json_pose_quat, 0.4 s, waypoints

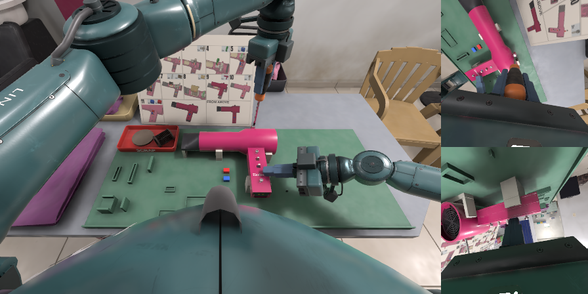R 354 -124 93, 24 86 -46, -96 27 0, 0. L 526 -108 234, 0 -1 -100, 78 -63 0, 29. Base. Head 0 52. Camera 104 0 509, 62 0 -78, 0 -100 0
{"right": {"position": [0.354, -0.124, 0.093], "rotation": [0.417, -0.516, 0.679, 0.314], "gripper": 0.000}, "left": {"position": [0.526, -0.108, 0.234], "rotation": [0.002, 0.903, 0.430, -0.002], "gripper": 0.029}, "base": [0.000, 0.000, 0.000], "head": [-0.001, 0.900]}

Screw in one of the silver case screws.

{"right": {"position": [0.354, -0.125, 0.090], "rotation": [0.412, -0.517, 0.681, 0.313]}, "left": {"position": [0.529, -0.108, 0.233], "rotation": [0.000, 0.604, 0.797, -0.004], "gripper": 0.000}}
